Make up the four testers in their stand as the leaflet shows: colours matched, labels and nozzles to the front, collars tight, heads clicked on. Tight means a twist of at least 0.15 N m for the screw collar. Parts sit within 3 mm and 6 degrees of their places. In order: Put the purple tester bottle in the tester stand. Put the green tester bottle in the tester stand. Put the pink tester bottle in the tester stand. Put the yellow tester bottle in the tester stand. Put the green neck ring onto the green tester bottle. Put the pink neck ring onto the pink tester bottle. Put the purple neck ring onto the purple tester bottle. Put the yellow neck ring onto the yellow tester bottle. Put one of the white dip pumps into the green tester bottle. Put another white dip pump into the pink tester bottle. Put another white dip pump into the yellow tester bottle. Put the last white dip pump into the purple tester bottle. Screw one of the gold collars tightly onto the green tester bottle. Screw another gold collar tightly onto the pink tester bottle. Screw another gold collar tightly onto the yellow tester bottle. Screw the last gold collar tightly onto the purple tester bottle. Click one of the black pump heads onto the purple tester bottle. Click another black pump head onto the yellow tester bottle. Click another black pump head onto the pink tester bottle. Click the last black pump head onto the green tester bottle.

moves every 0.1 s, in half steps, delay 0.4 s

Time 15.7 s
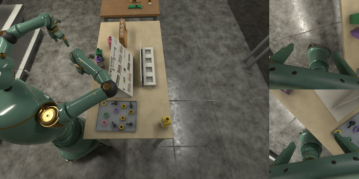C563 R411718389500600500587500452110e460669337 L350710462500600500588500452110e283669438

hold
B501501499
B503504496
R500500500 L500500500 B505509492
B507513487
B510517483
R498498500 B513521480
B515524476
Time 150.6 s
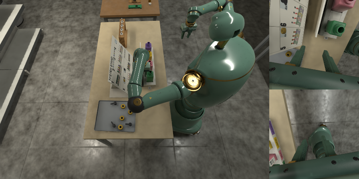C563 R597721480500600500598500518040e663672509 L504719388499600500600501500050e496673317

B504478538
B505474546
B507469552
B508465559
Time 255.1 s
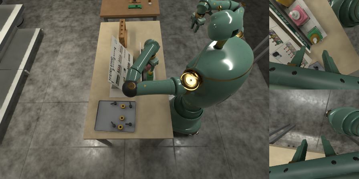C563 R616715495500600500540500408040e686677502 L519716402500600500565500424048e489669337

L457506453498464502500
L457510445500466500500
L457514435500466500500
L462522423500468500500
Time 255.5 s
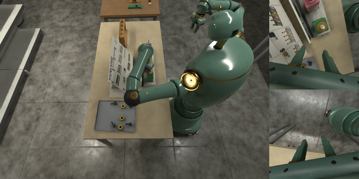C563 R616715495500600500540500408040e686677502 L510716393500600500583500444048e491670324

L468530415500472500500
L474534413498478502500
L476536413498480502500
L472536415498480500500
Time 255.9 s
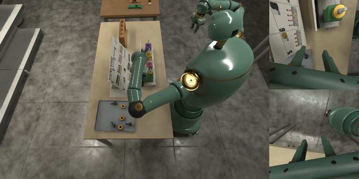C563 R616715495500600500540500408040e686677502 L500719380500600500595500468048e497673310

L466534415500480500500
L457540425500482500500e549516459
L447548441498486500500
L439556465498490502500
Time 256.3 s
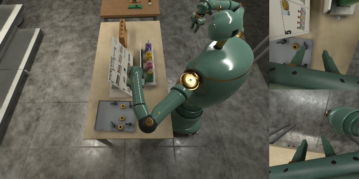C563 R616715495500600500540500408040e686677502 L494727361500600500599500485048e510677292

L434562487
L434566505500498502500
L440564515
L460550513
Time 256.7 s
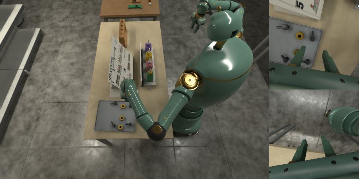C563 R616715495500600500540500408040e686677502 L483737346501600500600499498048e520680284

L484534508
L496526504
L500526502
L500520502
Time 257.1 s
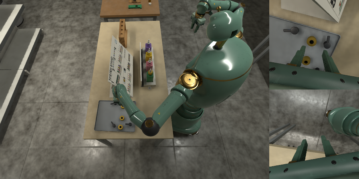C563 R616715495500600500540500408040e686677502 L470751347501600499600499499048e513680289

L500512502
hold
hold
L500500500
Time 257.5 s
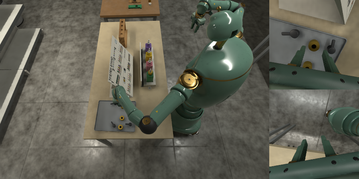C563 R616715495500600500540500408040e686677502 L469758347500600500600500499048e510680292

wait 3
L502502500
L502508500
L500514500
L500518500
